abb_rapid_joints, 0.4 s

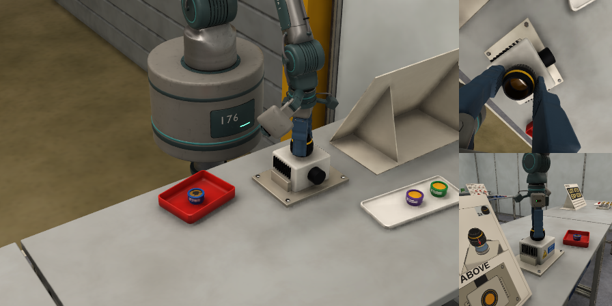R joints 2 31 118 1 31 134, 502 -9 110, 0 1 -100, 69 -72 0, 55. Torso joints 255. Base. Camera 1738 -910 1082, -73 42 -54, 50 86 -1
MoveAbsJ [1.5,30.5,118.4,1.0,30.7,134.0], vmax, fine, tool0;
g_MoveTo 54.8;
Set_torso [255.0];
Set_base [0.0,0.0,0.0];

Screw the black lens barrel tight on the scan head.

MoveAbsJ [2.4,30.0,119.9,0.2,29.9,150.2], vmax, fine, tool0;
g_MoveTo 45.0;
